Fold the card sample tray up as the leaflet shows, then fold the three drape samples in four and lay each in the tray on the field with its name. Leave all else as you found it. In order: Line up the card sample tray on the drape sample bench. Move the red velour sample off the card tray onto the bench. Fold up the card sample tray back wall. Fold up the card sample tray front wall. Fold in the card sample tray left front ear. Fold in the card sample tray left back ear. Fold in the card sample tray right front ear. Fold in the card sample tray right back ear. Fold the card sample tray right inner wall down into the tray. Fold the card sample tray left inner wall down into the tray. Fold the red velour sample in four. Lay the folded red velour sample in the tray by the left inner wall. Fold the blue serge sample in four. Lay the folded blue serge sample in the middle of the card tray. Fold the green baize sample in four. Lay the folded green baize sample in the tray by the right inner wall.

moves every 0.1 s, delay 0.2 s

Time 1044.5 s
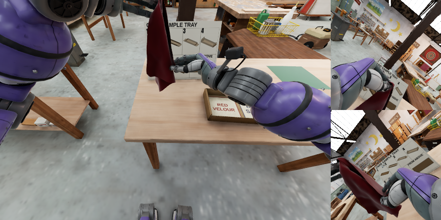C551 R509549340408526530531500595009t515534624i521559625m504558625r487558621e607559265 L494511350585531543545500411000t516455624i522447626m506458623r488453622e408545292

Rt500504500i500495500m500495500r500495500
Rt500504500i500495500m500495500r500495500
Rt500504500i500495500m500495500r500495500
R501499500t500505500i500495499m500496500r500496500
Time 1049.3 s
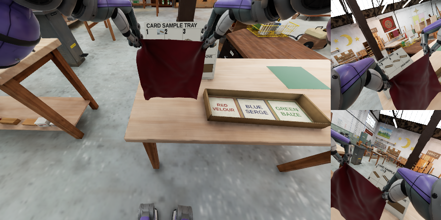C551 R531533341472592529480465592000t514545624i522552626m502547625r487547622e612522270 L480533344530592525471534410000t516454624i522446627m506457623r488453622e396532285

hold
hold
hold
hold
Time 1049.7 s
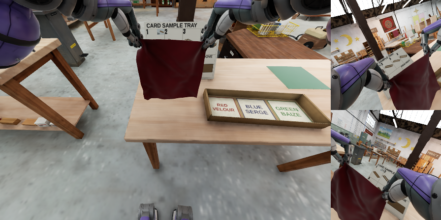C551 R531533341472592529480465592000t514545624i522552626m502547625r487547622e612522270 L480533344530592525471534410000t516454624i522446627m506457623r488453622e396532285

hold
hold
hold
hold
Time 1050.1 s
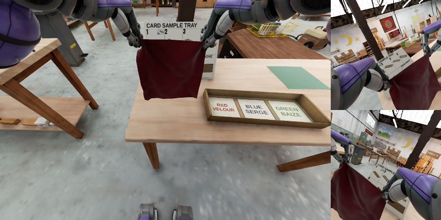C551 R531533341472592529480465592000t514545624i522552626m502547625r487547622e612522270 L480533344530592525471534410000t516454624i522446627m506457623r488453622e396532285

hold
hold
hold
hold
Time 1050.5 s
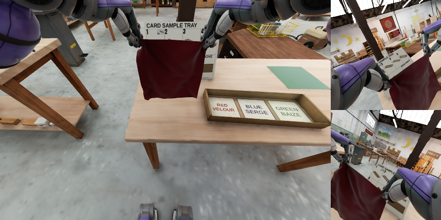C551 R531533341472592529480465592000t514545624i522552626m502547625r487547622e612522270 L480533344530592525471534410000t516454624i522446627m506457623r488453622e396532285

R499509492496500499500 L500509492497500501500
R498519485492500498500 L500518484493500503500
R498525482490500497500 L500525481491500503500
R498525485491500498500m503490494 L500527484491500503500
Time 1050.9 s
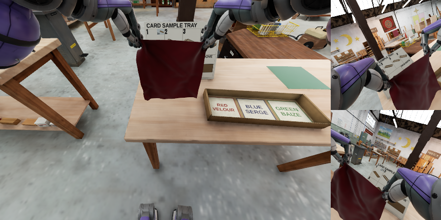C551 R531534340472592527480467592000t514545624i522552626m502547626r487547622e612522270 L480534343529593524471532410000t516454624i522446627m506457623r488453622e396532284

R499524490493500498500 L499526490492500502500
R500522496494500498500 L499522497494500502500
R500521505495500499500 L500521505495500502500
R500521514495500499500 L501521513495500502500
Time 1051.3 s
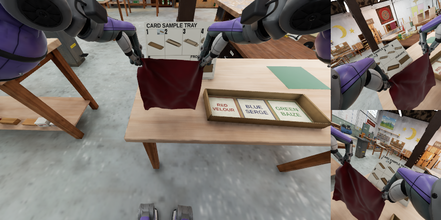C551 R530545334476596514479480596000t515545624i522552626m504547626r487547622e612525270 L480545336526596512470519407000t516454624i522446627m506457623r488453622e395535283

R501521522495500499500 L501521520495500502500
R501522525495500499500e491504512 L501522524495500501500
R502523526495501499500 L501523527496500501500e510506509
R502522526496501499500 L501524528496500502500
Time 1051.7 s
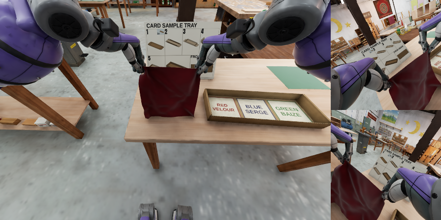C551 R530554339477597507479488597000t515545624i522552626m504547625r487547622e609528273 L480554342523597504470511405000t516454624i522446627m506457623r488453622e398539286

R502523527496500499500 L501523528496500502500
R502525527496500499500 L502525526496500501500
R501524527496500499500 L502524525496500501500
R500524526496500499500 L501524525496500501500
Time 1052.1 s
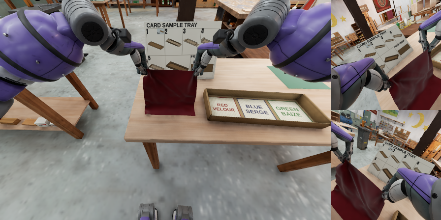C551 R531564350478598500479495598000t515545624i522553626m504547625r487547622e604531279 L480564353521598498469504405000t516454624i522446627m506457623r488453622e404541290

R500523525 L501523525
R500522523 L501521523
R500519520 L501518520
R500515517 L501514517
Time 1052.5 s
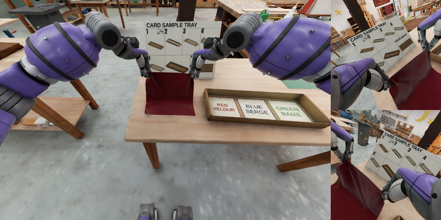C551 R531573361479598495479500598000t515545624i522553626m504547625r487547622e597535284 L481574363520598493469499405000t516454624i522446627m506457623r488453622e410544294

R500509510 L500509510
R500503504
hold
L500499500
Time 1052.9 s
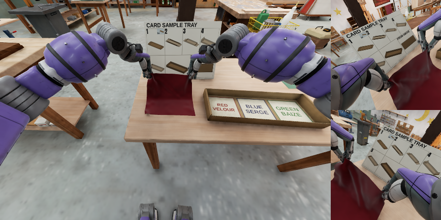C551 R531579366479598496479500598000t515545624i522553626m504547625r487547622e595537286 L481579368520598493469500405000t516454624i522446627m506457623r488453622e413546295

hold
hold
hold
R500497491504501500500 L499497492505499500500
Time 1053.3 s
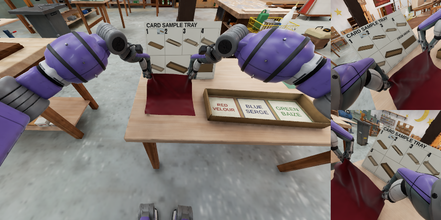C551 R532579366479598496479500598000t515545624i522553626m504547625r487547622e595537286 L481579369520598494469500405000t516454624i522446627m506457623r488453622e413546295

R501495483509501501500 L499495483509499499500
R501495476512501501500e524501479 L499495477512499497500
R501498475512502501500 L499497477512498497500
R500502475512502502500 L499502476511498498500e478506480
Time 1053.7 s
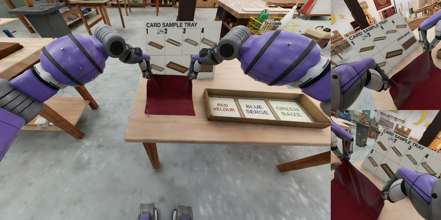C551 R532577362479598504480491598000t515545624i522553626m504547625r487547622e601537281 L481577365521598502470509405000t516454624i522446627m506457623r488453622e407548290

R500506474512501502500 L499506474511499498500
R500509474512501501500 L500509473511499498500
R500512474512502501500 L500511474512499497500
R500516474512502502500 L500516474512498497500
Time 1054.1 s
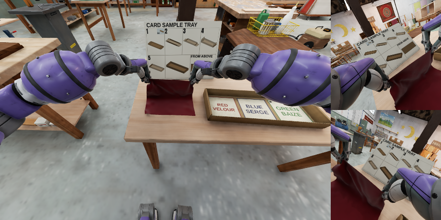C551 R532578353477595520482476595000t515545624i522552626m504547625r487547622e607540274 L481578356524596517473524407000t516454624i522446627m506457623r488453622e400550284

R500519475511501502500 L500519474511498498500
R499522476511501501500 L500522475511499498500
R499523478510502500500e504519482 L499524478510499499500
R499524481509502500500 L498526481509498499500
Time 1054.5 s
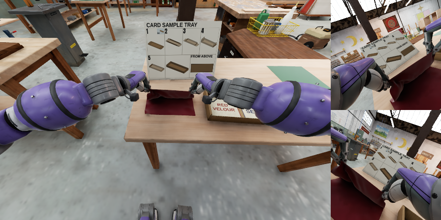C551 R532585342476589538485458590000t515545624i522552626m504546625r487547622e612550262 L481584345527590536476542412000t516454624i522446627m506457623r488453622e394559271

R499525483508502500500 L499525483508498499500
R499524485506502500500 L499523486506498499500e500515483
R499519488505502500500 L500519490505498500500
R500516492504502500500 L500517493504498500500
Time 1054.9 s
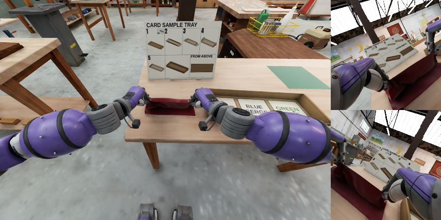C551 R531593335477584548488448585000t515545624i522552626m504546625r487547622e613556257 L480593338527585546479552417000t516454624i522446627m506457623r488453622e393566264

R500512495503502500500 L500513495503498500500
R500508497502501500500 L500508497
hold
hold
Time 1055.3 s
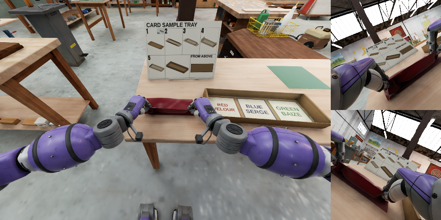C551 R531600332479581554490443582000t515545624i522552626m504546625r487547622e611562253 L480600335526582552481557420000t516454624i522446627m506457623r488453622e394570259

hold
R500488507497500499500 L501488506497500501500
R500476514494500499500 L502477514494500501500
R500468521492500499500e500476522 L503470521492500502500
